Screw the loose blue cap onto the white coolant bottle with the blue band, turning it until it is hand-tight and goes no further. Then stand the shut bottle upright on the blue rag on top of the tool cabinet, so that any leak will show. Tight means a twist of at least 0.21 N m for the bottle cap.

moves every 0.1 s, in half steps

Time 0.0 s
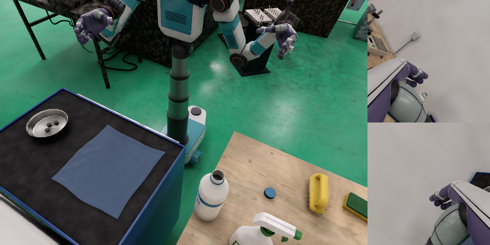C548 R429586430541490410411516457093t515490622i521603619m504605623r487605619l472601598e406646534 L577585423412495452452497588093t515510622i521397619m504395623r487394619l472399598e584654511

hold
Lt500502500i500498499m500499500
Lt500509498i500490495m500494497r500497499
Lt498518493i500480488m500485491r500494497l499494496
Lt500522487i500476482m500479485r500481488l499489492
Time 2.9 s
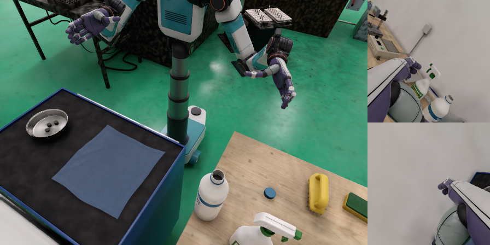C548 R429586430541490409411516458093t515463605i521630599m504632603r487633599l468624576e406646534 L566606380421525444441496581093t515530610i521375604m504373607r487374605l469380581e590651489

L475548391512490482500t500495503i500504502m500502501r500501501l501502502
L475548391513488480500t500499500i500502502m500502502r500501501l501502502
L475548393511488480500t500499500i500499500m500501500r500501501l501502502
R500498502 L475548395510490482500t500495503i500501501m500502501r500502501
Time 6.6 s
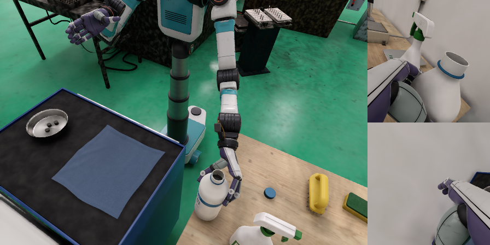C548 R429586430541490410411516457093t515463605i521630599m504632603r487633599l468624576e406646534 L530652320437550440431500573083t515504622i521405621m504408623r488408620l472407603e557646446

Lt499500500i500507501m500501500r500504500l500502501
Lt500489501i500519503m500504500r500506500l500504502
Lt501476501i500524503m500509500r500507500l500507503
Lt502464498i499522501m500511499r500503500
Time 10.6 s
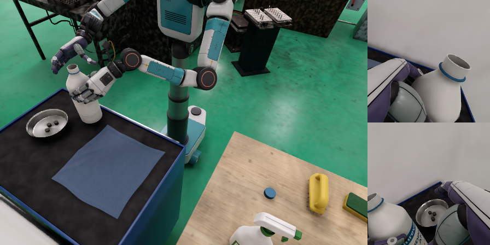C548 R400629432534550420408500461093t515472612i521621607m504623611r488623608l470617586e390630557 L410634408414550512514500599079t514504622i520409622m503411623r488412620l472415606e528644444

Lt507464498i500519501m501507500r499503500
hold
hold
hold
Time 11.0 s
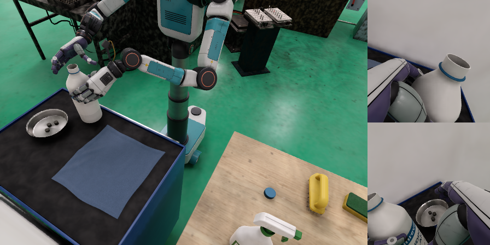C548 R400629432534549420408500461093t515472612i521621607m504623611r488623608l470617586e390630557 L410633408414550512514500599079t515504623i520410622m504411623r487413620l472415606e528644444

R502496504
L504492502
hold
hold
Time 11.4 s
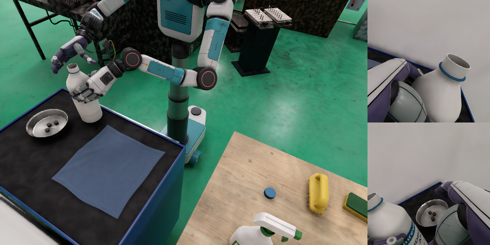C548 R400628432534549420408500461093t515472612i521621607m504623611r488623608l470617586e390630557 L410633408414550512514500599079t515504623i520410622m504411623r487413620l472415606e528644444

hold
L502496502t505464498i500518501r500503500
L502502502
L502506504
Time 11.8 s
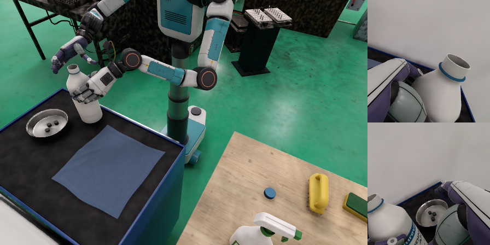C548 R400628432534549420408500461093t515472612i521621607m504623611r488623608l470617586e390630557 L410634408414550512514500599079t515504622i520410622m504411623r487413620l472415606e528644444

L502506504
L502504502502502500500
L504506502
L504506502
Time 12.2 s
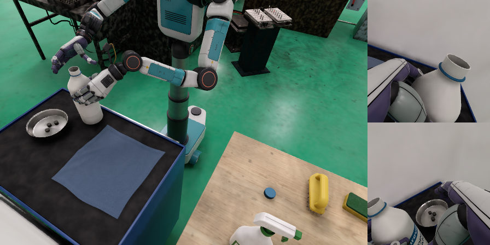C548 R400628432534549420408500461093t515472612i521621607m504623611r488623608l470617586e390630557 L410637409414550513515499599079t514504622i520410622m504411623r487412620l472415606e529645445

L504504502
L502504502
L502508502
L502496500
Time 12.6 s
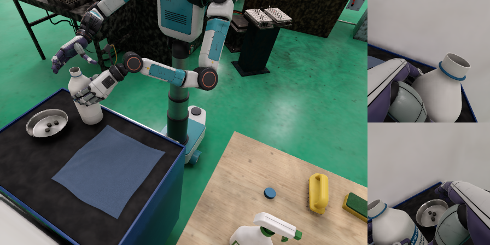C548 R400628432534549420408500461093t515472612i521621607m504623611r488623608l470617586e390630557 L410637409414549513515500599079t516504623i521409622m504411623r487413620l472415606e529646446

Lt502464498i500517501
L500494500
hold
hold
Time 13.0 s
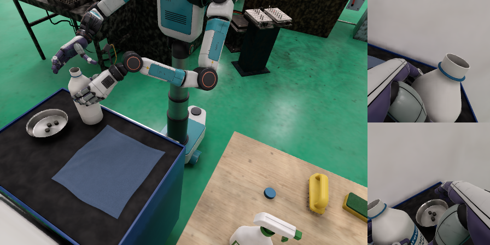C548 R400628432534549420408500461093t515472612i521621607m504623611r488623608l470617586e390630557 L410637409414550513515499599079t515504623i520410622m504411623r487413620l472415606e529645446

hold
L500498502t503468499i500515501m500506500r501503500
Lt501485501i500507501m500503500r500501500
Lt500501500i500499500m501500500r499500500
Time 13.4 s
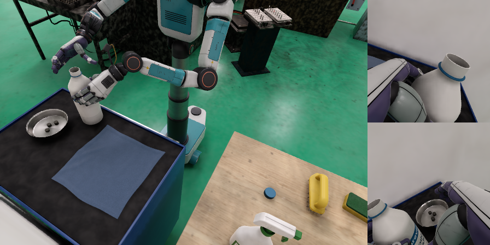C548 R400628432534549420408500461093t515472612i521621607m504623611r488623608l470617586e390630557 L410637409414550513515499599080t515504623i520408622m504410623r487412619l472415606e529645446

Lm500499500r500499500l500499500
Lr500499500
Lt501500500i500501500m500499500r500499500l500498499
Lt501501500i501500500m500498500r500498500l500497499
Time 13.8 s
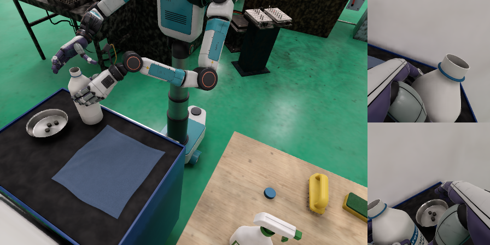C548 R400628432534549420408500461093t515472612i521621607m504623611r488623608l470617586e390630557 L410637409414550513515499599084t514506622i520406622m504409623r487411619l472413605e529645446

Lt501506498i500496499m500494500r500493500l500494498
Lt500511495i501490497m500487500r501487500l500492497
Lt501513495i501484494m500484498r501485499l500489495
Lt497508497i501490496r501489498l501490495
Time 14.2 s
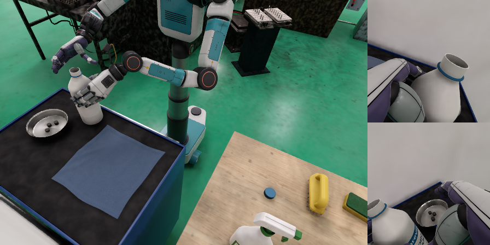C548 R400628432534549420408500461093t515472612i521621607m504623611r488623608l470617586e390630557 L410637409414550513515499599093t515519618i521393618m504394622r487396619l472403601e529645446

Lt500502499m500494498r500492498
L502500500m500497498r500495498l500492495
L516494498i500500499
L538486495t501499500i500499499m500498499r500498499
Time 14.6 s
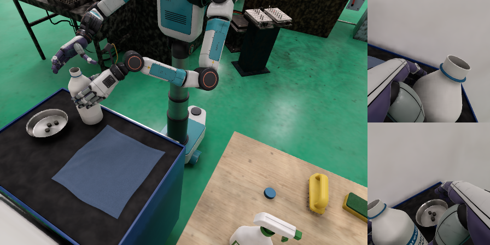C548 R400628432534549420408500461093t515472612i521621607m504623611r488623608l470617586e390630557 L413636409414550513515499599093t515519617i521392616m504390620r487390617l472394595e530646445

L566476490t500498501
L586468486t500498501
L601466481500498498500t500498501e589484478
L611468475500496494500m500501500r500501500l500501501e597476474
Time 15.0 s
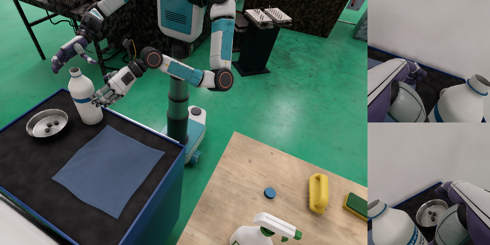C548 R400628432534549420408500461093t515472612i521621607m504623611r488623608l470617586e390630557 L432629405415551512513499599093t515516619i522391616m504389620r487389617l472393595e546644442

L613476463502494488500t500498500i500501500e595468476
L609484453504492484500t500494502i500503501m500502501r500503501l500502502e585460476
L605490447505490480500t500499501i500502501r500502501e577456478
L603494445505488478500t500499501i500499500m501500500r500503502l500502502e570454482
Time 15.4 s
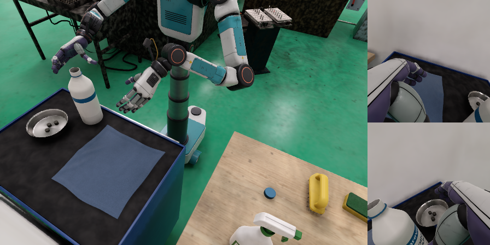C548 R400628432534549420408500461093t515472612i521621607m504623611r488623608l470617586e390630557 L454627395420560508507496600093t515513620i521393616m504391621r487391617l472395596e565636437

L602494443505486476500t500491502i500503501m500502500e564452484
L602496441505486476500t500500501i500500501m500502501r500499500l500502501e558452488
L600496439505486476500t500498501i500503502m500504502r500502501l500502501e554454491
L598498441503486476500t500500501i500504502m500503502r500503501l500502501e550454493
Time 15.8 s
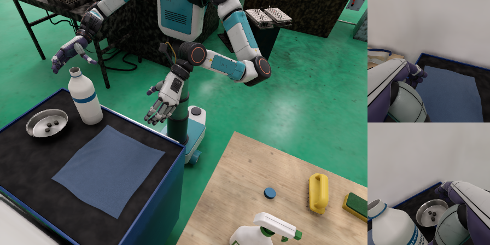C548 R400628432534549420408500461093t515472612i521621607m504623611r488623608l470617586e390630557 L480627380433574502494492599093t515510621i521394618m504394622r487393619l472398598e578626435

L599500445503486478500t500499500i500503501m500499500
L601502447501486478500t500492502i500505502m500501500r500503500l500502501
L603506451499486476500t500501500i500501500r500502500l500499499
L605510455499484476500i500499500m500499500r500502500l500501501
